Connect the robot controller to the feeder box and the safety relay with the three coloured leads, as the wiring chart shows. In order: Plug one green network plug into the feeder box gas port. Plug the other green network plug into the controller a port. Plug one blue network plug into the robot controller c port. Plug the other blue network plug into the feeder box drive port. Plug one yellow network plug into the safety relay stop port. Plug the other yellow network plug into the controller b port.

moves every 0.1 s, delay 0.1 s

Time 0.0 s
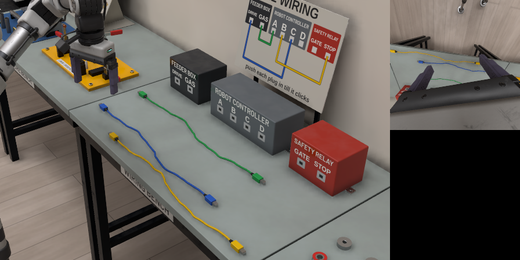C533 R437681584500600500415500552110e394655657

hold
B500499500
B500496500
B500491500
B499487500
B499482500
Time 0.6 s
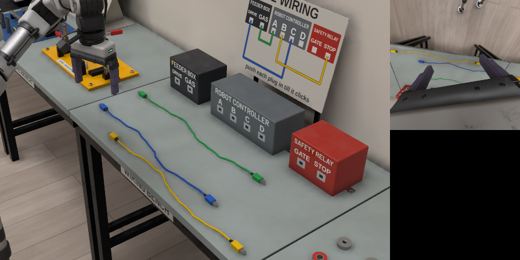C533 R438681583500600500415500552110e396655656

B499478500
B499474500
B498471499
B498467499
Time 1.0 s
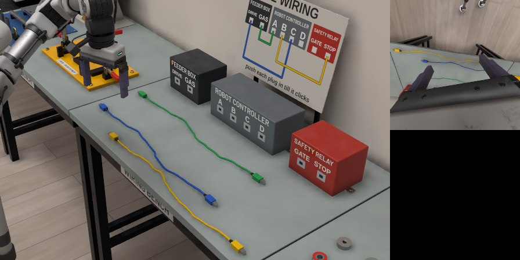C533 R446681578500600500415500552110e404655650

B498464500
B498461500
B498459500
B498457499
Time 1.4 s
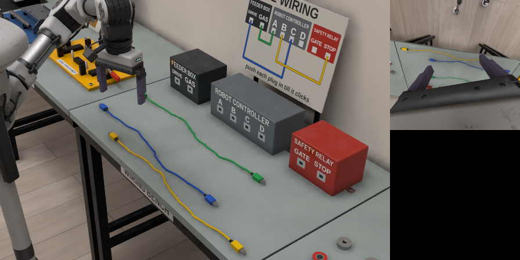C533 R458681569500600500415500552110e417655641

B498455500
B498454500
B498454500
B497454499
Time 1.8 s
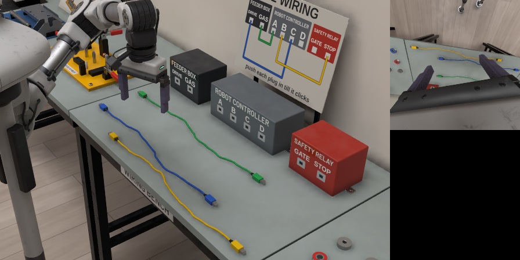C533 R472681560500600500415500552110e429655633

B497453499
B498454500
B498455500
B498457500
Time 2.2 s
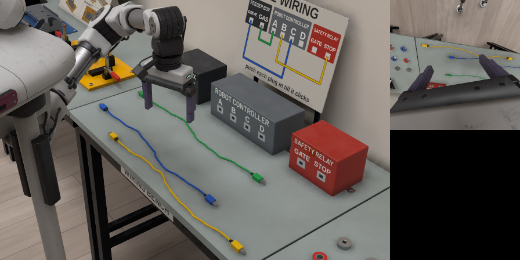C533 R490681547500600500415500552110e449655619

B498458499
B498460499
B498463500
B498467500
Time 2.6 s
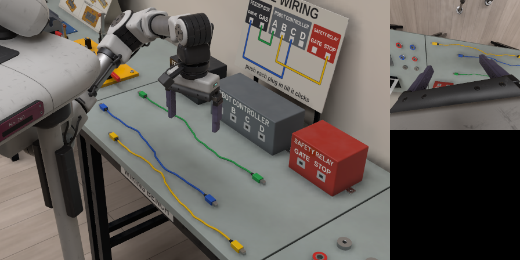C533 R504681538500600500415500552110e462655610

B498470500
B499473500
B499477500
B499482500
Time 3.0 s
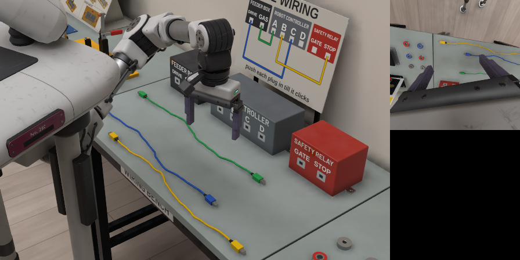C533 R513681531500600500415500552110e472655603

B499486500
B500490500
B500494500
hold
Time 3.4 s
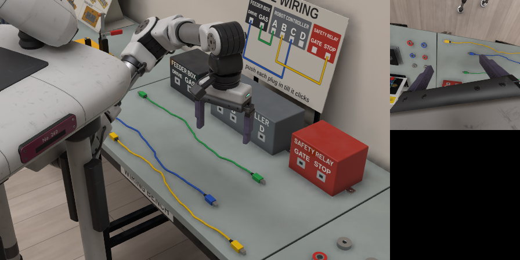C533 R517681528500600500415500552110e475655601

hold
hold
hold
hold
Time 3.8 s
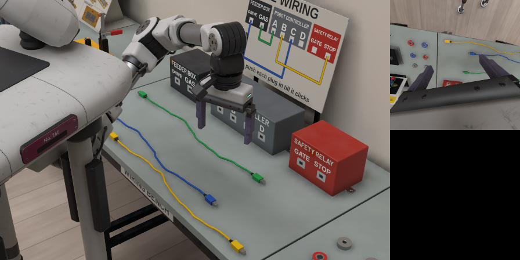C533 R518681528500600500415500552110e475655601

R497504510499493500500
R493508521498485501494
R489512535497477501500
R486515543496471501490
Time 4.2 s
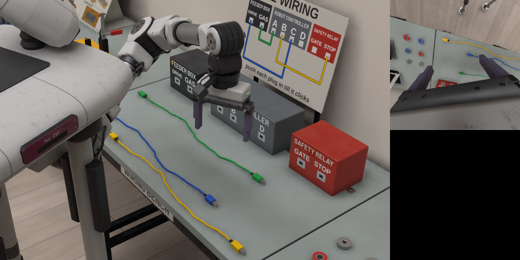C533 R516683533499600498408500540110e471656604

R485518548495467501500
R485519549495466501490
R485519550495466501500
R486518550495466500496
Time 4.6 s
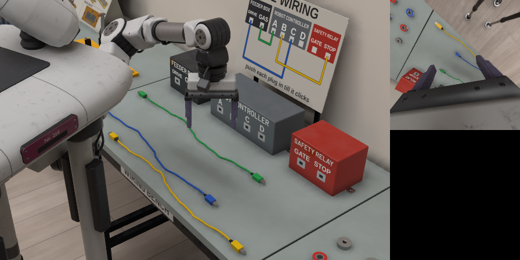C533 R510692555501600490401500489096e446664618

R486518550495466499500
R486518550496466498496
R486518550496466497500
R486518550496466497496
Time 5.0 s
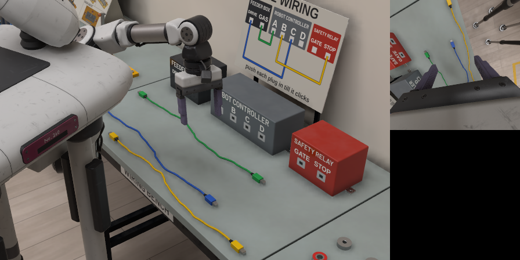C533 R505698573508599486414500449088e428670622

R487518551497466497500
R487519551497466497495
R487518552498466496500
R487518552498466495496
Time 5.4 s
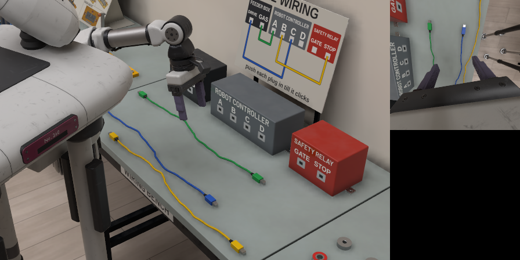C533 R500706594519597488448499414079e407676621

R487518552499466495500
R486518553499466495496
R486518553500466495500
R486518553501466495496
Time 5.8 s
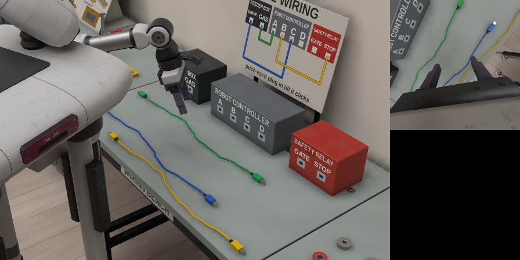C533 R494713616530595498495499400071e391681617

R486518554502466496500
R485518554502466496496
R485518554502466495500
R485518554503466495496
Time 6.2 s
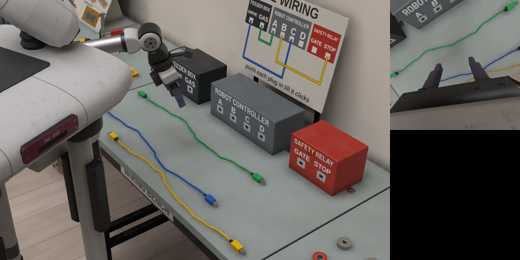C533 R488721638533593515542500409063e383683613

R484518554504466496500
R483518554504466497496
R483518554505466498500
R484518554505466498496
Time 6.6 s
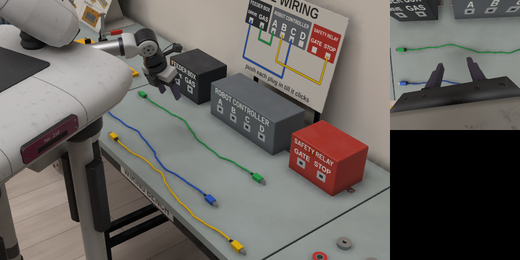C533 R480729663524590536583500444055e381684612

R483518554505466498500
R482518553506466499496
R482518552506465500500
R482518552506465500496
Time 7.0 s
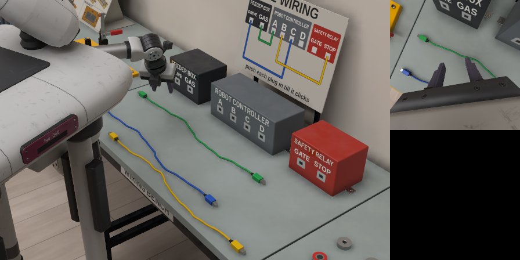C533 R473737685505587549599500490047e389685617

R482519551506466501500
R481520550505466501497
R482523545505467502500
R484526539504469502500
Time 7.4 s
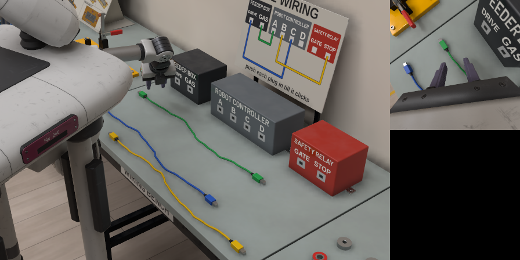C533 R465745706480584551593500537040e404690623

R489525526503476502500
R493520515502484501500
R497511505501493501500
hold
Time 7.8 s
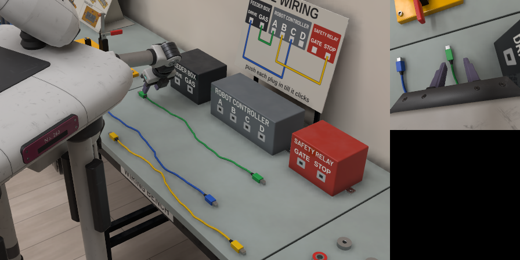C533 R461754713466582546581500559040e414695626

R501500500
R501499500500500500500
hold
R499499501
R491498504500499500500
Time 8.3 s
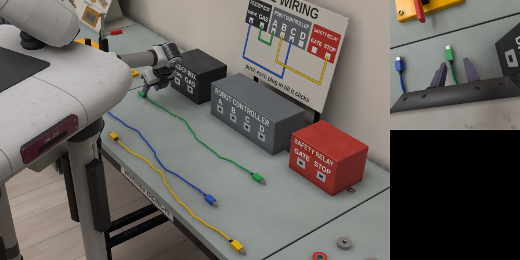C533 R461754713466582546580500559040e415695626

R483498508
R482504510500499500500
R487513509
R493518506
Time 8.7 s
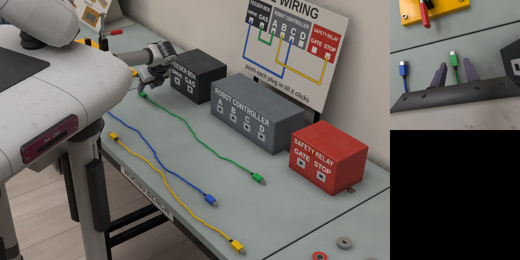C533 R455754717465582546580500560040e413696626

R496516504
R498509501
hold
hold
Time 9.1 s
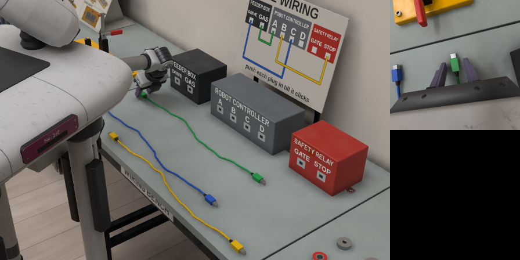C533 R453760718465582546580500560040e413699626

R500500500500500500460
hold
hold
hold
hold
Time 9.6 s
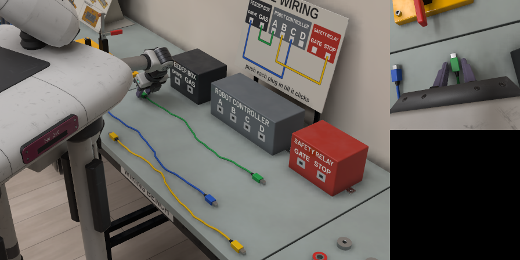C533 R453760718465582546580500560023e413699626

hold
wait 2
R501489501500502500500
R501477501500506500500
R503466499500511500500
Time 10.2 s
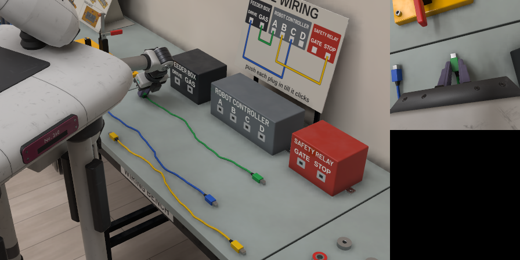C533 R454757718466582547581500559017e412696626

R505464497500515499500
R509474495500518499500
R511487493500520500500
R512497491500520500500
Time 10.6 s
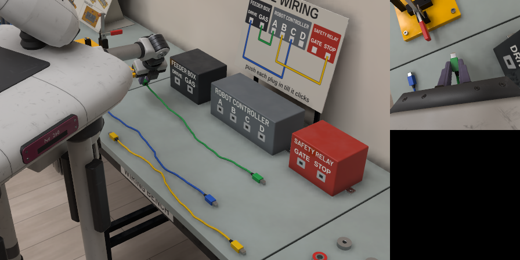C533 R456745717478582553592500540017e403690623

R513499491500520500500
R513500491499520499500
R514500490499520500500
R513501490500519500500
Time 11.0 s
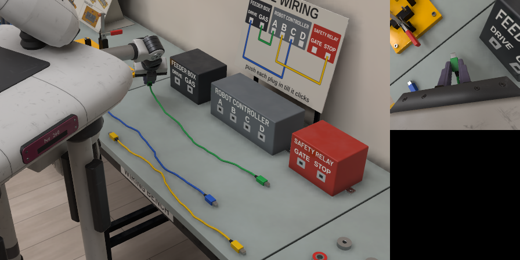C533 R462745713493582557599500512017e396690621

R513501489500519500500
R512501490500519499500
R513500489500520499500
R513500489500520500500
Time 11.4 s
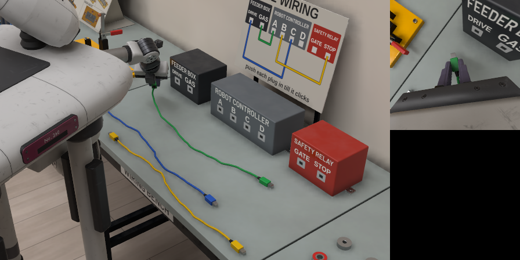C533 R467745709509582557599500485017e391692618

R513500489499520500500
R513500489499520500500
R513500489500520499500
R512500489500519499500
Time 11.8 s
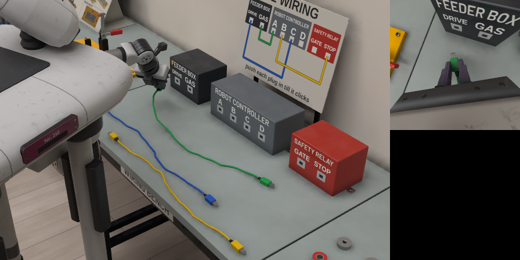C533 R472745704524582552590500457017e387693617

R512501489500519500500
R514503490500520500500
R516506493500520500500
R519511501499519500500
